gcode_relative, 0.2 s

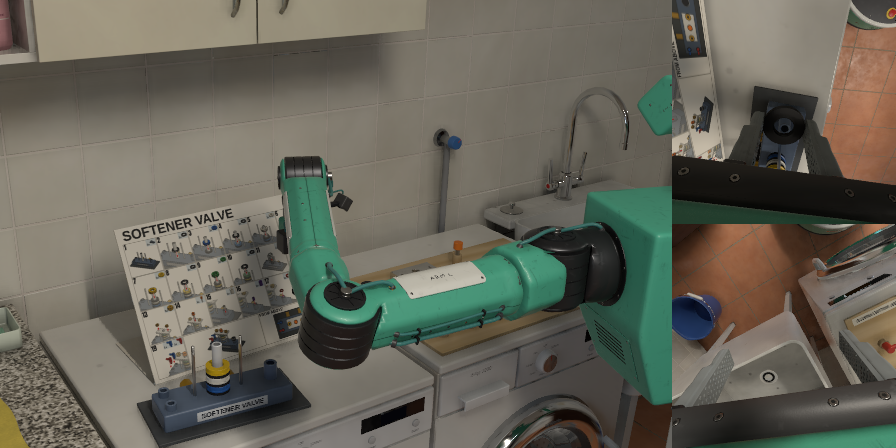R 460 -332 216, 0 0 -100, 0 100 0, 110. L 317 601 205, 1 -1 -100, -97 -23 0, 41. Base. Camera -1030 911 869, 90 -25 -37, -26 -97 2

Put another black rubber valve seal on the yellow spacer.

T2 G91 G1 X-15.3 Y46.2 Z0.2 A0.0 B0.0 C0.0 S28.8
